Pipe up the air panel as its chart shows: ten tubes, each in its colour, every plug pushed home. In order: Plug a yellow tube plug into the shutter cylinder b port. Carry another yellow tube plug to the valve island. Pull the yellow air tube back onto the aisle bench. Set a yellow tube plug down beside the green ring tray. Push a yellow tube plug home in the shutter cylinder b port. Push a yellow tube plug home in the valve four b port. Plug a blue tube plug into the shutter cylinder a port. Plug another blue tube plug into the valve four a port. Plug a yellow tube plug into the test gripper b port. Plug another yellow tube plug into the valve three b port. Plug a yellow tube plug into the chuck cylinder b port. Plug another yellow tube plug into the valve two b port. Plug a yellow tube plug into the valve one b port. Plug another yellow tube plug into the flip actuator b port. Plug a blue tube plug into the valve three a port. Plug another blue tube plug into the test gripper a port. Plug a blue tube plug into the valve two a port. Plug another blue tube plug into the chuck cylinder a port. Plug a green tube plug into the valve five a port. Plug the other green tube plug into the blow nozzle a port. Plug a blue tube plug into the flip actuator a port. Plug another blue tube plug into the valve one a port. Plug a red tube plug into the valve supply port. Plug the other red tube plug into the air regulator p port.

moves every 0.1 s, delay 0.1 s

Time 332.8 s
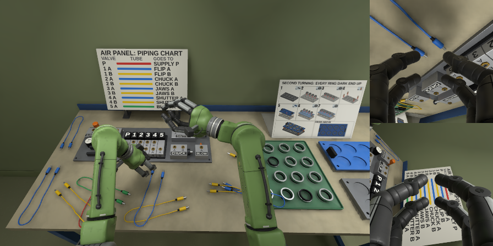C546 R488601360414511550509407536010t519487647i518513647m482513647r482488646e550627256 L459666349528593522441499581029t518523647i518477647m482477647r482523646e451630262 E500546

R522516504485500503500
R526518505483500503500
R527519505483501503500
R527521505483502503500
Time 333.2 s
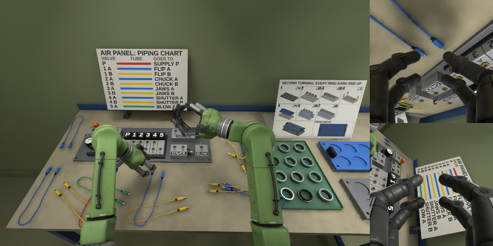C546 R497608361413517547513417554021t519481647i518518647m482519647r482482646e551626257 L459666349528593522441499581029t518523647i518477647m482477647r482523646e451630262 E500546

R527523505483502503500
R527523505483502503500
R527524505483503503500
R528526506483503502500
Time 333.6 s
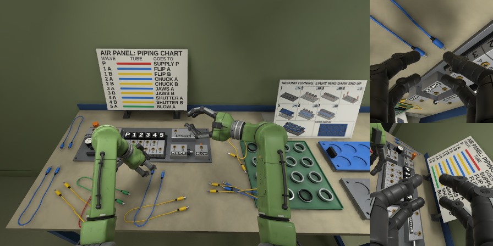C546 R508617364414524544518433572021t519481647i518518647m482519647r482482646e553624260 L459666349528593522441499581029t518523647i518477647m482477647r482523646e450630262 E500546

R528527507484503502500
R528527508485504502500
R527528507486505502500
R526528507486505501500
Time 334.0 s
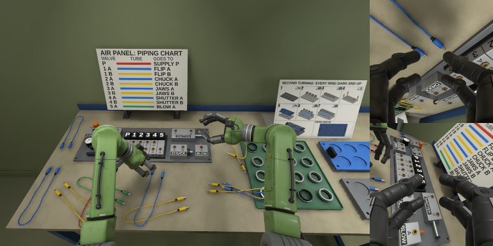C546 R520629367414531542524453585021t519481647i518518647m482519647r482482646e556623265 L459666349528593522441499581029t518523647i518477647m482477647r482523646e450630262 E500546

R526528506487505501500
R526528506488505501500
R525530506488505502500
R524529506489505502500
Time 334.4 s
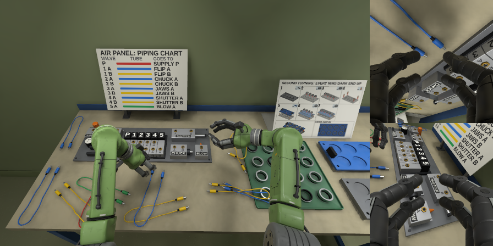C546 R531642371416536541531470590021t519481647i518518647m482519647r482482646e560623269 L459666349528593522441499581029t518523647i518477647m482477647r482523646e450630262 E500546

R524529506490505501500
R523530507490505501500
R523531507491505501500
R522531507492505501500
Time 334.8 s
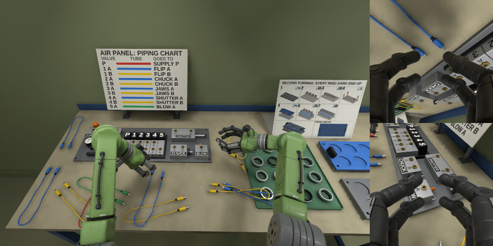C546 R541655374418540540538486592021t519481647i518518647m482519647r482482646e564624274 L459666349528593522441499581029t518523647i518477647m482477647r482523646e450630262 E500546

R522530506492505500500
R520529506493505500500
R517528506494505500500
R513523504496504500500
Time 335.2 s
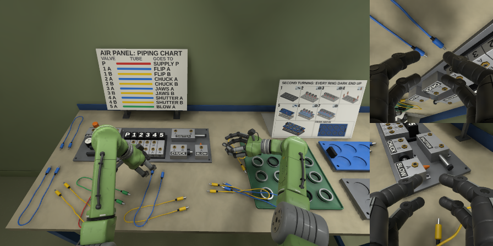C546 R550668377419543541544497590021t519481647i518518647m482519647r482482646e568624280 L459666349528593522441498581029t518523647i518477647m482477647r482523646e450630261 E500546

R510515503497503500500
R505508500
hold
hold
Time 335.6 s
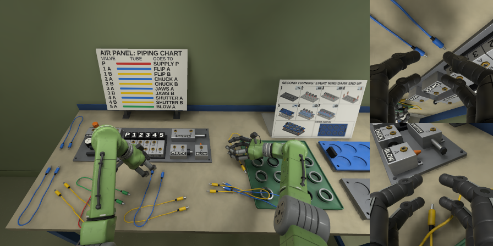C546 R555675379421545541547502588021t519481647i518518647m482519647r482482646e571624284 L459666349528593522441499581029t518523647i518477647m482477647r482523646e450630261 E500546

hold
hold
R500501500499501499500
R500503500499502498500
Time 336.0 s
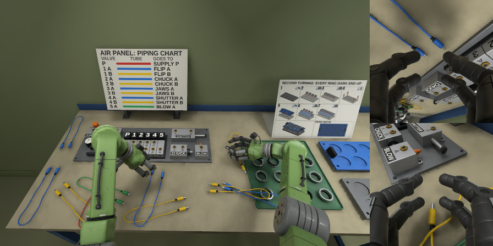C546 R555676379421545542547501588021t519481647i518518647m482519647r482482646e571625284 L459666349528593522441499581029t518523647i518477647m482477647r482523646e450630262 E500546

R500506499498503497500
R500507498498503496500
R500508499499503496500
R500509498499502498500
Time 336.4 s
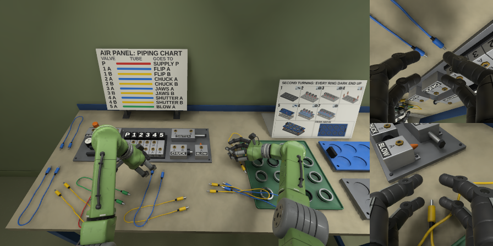C546 R555678379424549543550502586021t519481647i518518647m482519647r482482646e570625282 L459666349528593522441499581029t518523647i518477647m482477647r482523646e450630261 E500546

R500509499
R501508499
R502506498
R504504496
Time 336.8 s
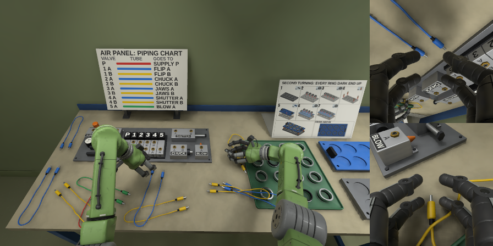C546 R556682379426551544552502585021t519481647i518518647m482519647r482482646e570626282 L459666349528593522441499581029t518523647i518477647m482477647r482523646e450630262 E500546

R506501495
R507500494
R505500495
R503501496
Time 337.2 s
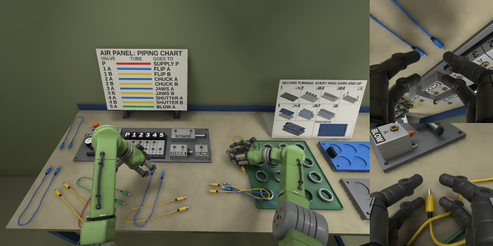C546 R558683377426551544552502585021t519481647i518518647m482519647r482482646e571627282 L459666349528593522441499581029t518523647i518477647m482477647r482523646e450630261 E500546

hold
hold
hold
Rr500499501
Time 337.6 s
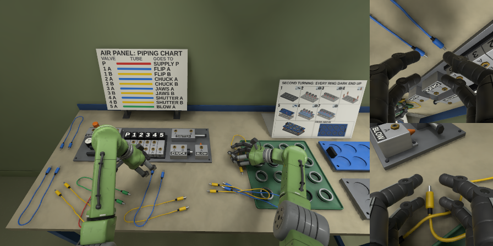C546 R559683377426551544552502585021t519481647i518518647m482519646r482482646e571627281 L459666349528593522441499581029t518523647i518477647m482477647r482523646e450630262 E500546

R500501498
R500501496
R500501495t500506500i500495500m500495500r500505500
Rr500505500
Rt500505500i500495500m500495500r500505500
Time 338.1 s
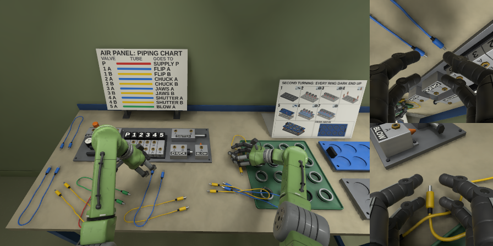C546 R559683376426551544552502585019t519483647i518518647m482518647r482483647e571627281 L459666349528593522441499581029t518523647i518477647m482477647r482523646e450630262 E500546

Rt500502499i500497499m500498499r500503499
Rt500505498i500493498m500493498r500509497
Rt500501500i500499500m500498500r500503499
Rr500503500
